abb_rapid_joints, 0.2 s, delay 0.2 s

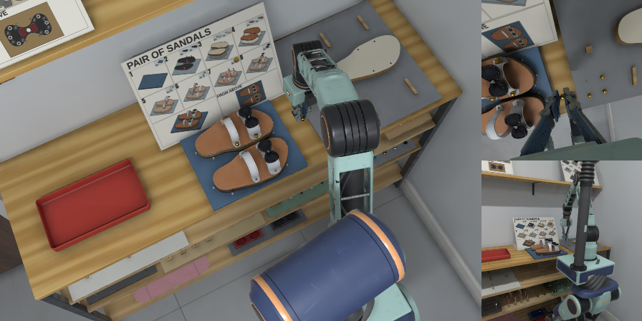R joints 14 22 -2 108 1 51 -17, 468 -128 104, -1 0 -100, 0 -100 0, 12. Torso joints 305. Base. Camera -124 277 1428, 38 -13 -92, -44 -90 -5
MoveAbsJ [14.2,21.9,-2.3,107.7,0.9,50.7,-17.1], vmax, fine, tool0;
g_MoveTo 12.1;
Set_torso [305.0];
Set_base [0.0,0.0,0.0];

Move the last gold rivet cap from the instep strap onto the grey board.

MoveAbsJ [19.5,26.5,-3.3,106.1,1.5,47.4,-23.6], vmax, fine, tool0;
g_MoveTo 6.8;
Set_base [-0.1,0.0,0.0];
